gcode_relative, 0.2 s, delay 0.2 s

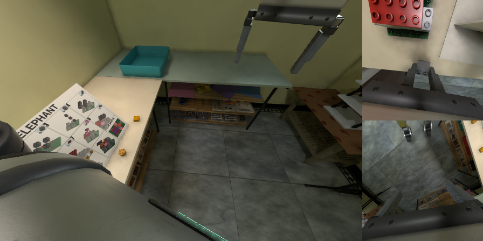R 444 -23 1219, 0 0 -100, 0 100 0, 110. L -116 601 820, -1 0 -100, 23 -97 0, 30. Base. Head 25 50. Camera 110 33 1343, 58 27 -77, 42 -91 0

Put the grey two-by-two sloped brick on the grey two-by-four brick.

T2 G91 G1 X21.8 Y14.3 Z30.2 A0.1 B0.1 C1.2 S20.4
